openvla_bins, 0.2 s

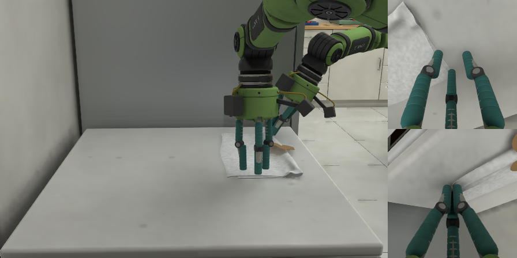R 194 2 1119, -50 83 25, 1 29 -96, 4. L 117 67 856, 2 99 14, 5 14 -99, 36. Camera 1199, 0 -96 -29

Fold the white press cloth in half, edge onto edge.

128 128 128 128 128 128 0 129 132 132 128 109 119 80
